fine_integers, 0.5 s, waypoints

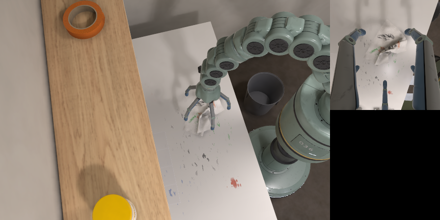R 191 -427 93, 5 1 -100, 12 99 2, 179, tips 0 -94 192, 91 -30 191, 57 78 192, -57 78 192, -91 -30 191. Camera 648 -246 1341, -27 -24 -93, -53 84 -6
19099,-42677,9309,1827,30867,199,17907,0,-9447,19191,9087,-2953,19133,5662,7793,19178,-5667,7799,19185,-9086,-2952,19135

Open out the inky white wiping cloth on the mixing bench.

16302,-40235,7446,7219,30350,91,14210,0,-8033,19179,6754,-2202,19167,4325,5947,19177,-4379,5953,19187,-6803,-2201,19169
